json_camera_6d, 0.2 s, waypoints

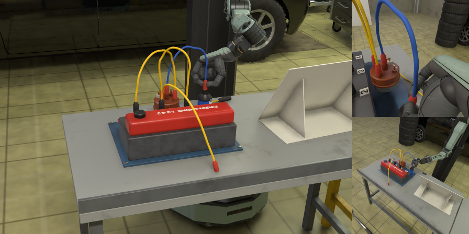R 103 -110 1752, -25 97 0, -88 -23 42, 2, tips 23 40 128, 25 68 130, 8 54 76, -14 52 68. Base. Camera 843, 2 -89 -46
{"arm": {"position": [0.103, -0.110, 1.752], "rotation": [-0.410, -0.107, -0.906, -0.876, -0.231, 0.423], "gripper": 0.002, "thumb": [0.023, 0.040, 0.128], "index": [0.025, 0.068, 0.130], "middle": [0.008, 0.054, 0.076], "ring": [-0.014, 0.052, 0.068]}, "base": [0.000, 0.000, 0.000]}

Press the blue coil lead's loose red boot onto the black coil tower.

{"arm": {"position": [0.102, -0.105, 1.755], "rotation": [-0.410, -0.105, -0.906, -0.876, -0.231, 0.424], "gripper": 0.000, "thumb": [0.024, 0.053, 0.123], "index": [0.027, 0.055, 0.122], "middle": [0.008, 0.054, 0.076], "ring": [-0.013, 0.052, 0.068]}, "base": [0.000, 0.000, 0.000]}
